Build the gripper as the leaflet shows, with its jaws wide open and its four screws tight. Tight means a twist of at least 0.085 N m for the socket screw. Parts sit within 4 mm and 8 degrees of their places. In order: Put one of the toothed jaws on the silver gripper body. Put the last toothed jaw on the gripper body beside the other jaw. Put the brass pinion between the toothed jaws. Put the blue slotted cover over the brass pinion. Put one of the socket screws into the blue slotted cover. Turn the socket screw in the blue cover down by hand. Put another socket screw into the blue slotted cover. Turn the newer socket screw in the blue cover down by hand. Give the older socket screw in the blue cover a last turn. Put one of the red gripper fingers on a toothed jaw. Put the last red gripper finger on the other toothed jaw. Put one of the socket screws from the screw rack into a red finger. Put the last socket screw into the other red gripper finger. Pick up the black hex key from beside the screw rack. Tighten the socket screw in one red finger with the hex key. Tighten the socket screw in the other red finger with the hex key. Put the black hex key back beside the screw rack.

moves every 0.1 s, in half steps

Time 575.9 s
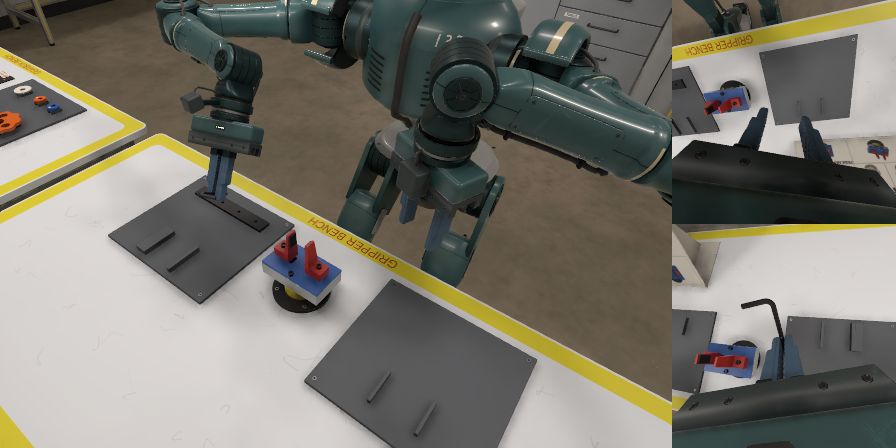C543 R454621394479579442407501536005e424582488 L533600354498600503551504414044e606568347

R481516509513532492500 L548508483493500495500
R481514511513532492500 L537504488495500497500
R483514509513532494500 L523504493498500498500
R483514507513532494500 L512504496
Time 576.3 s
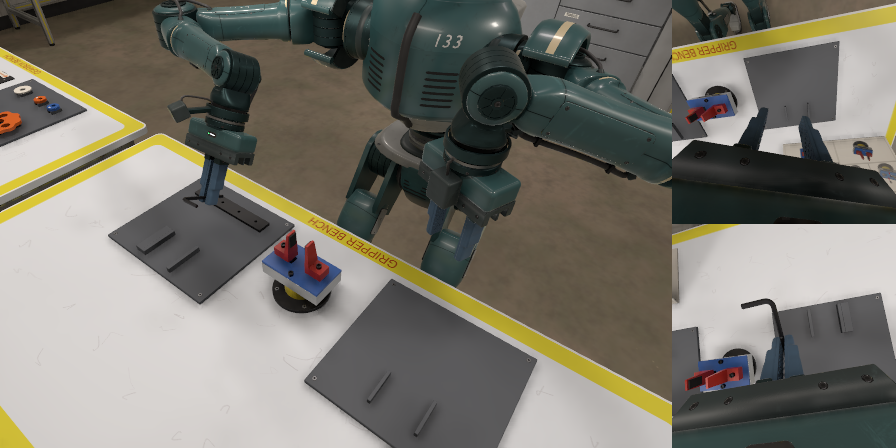C543 R450624396472584454417502555005e424582482 L541602351501600500551500414044e613570348

R483514507511532494500
R485514506511530492500
R485514508509530491500e503496481
R483514507507532491500 Le502492502
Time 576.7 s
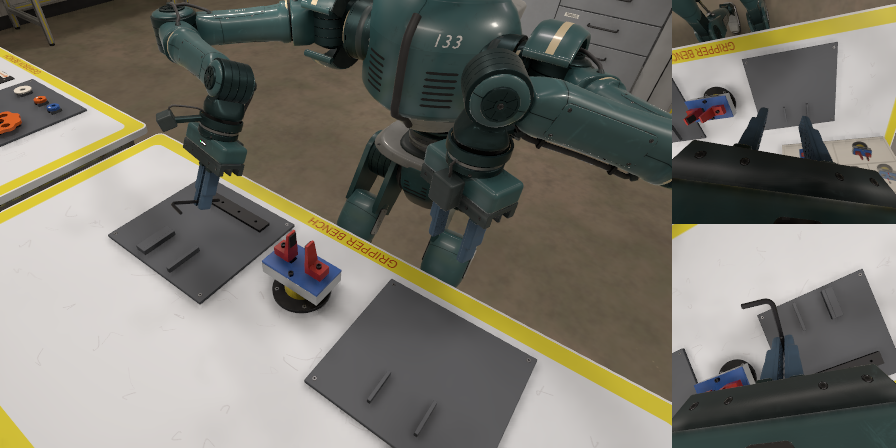C543 R446627397467589469432500573005e425582477 L541602351501600500551499414044e614570348

R483516507506532489500
R485518506506532489500 L500498500498500500500
R487518506504532489500
R487518506504534489500
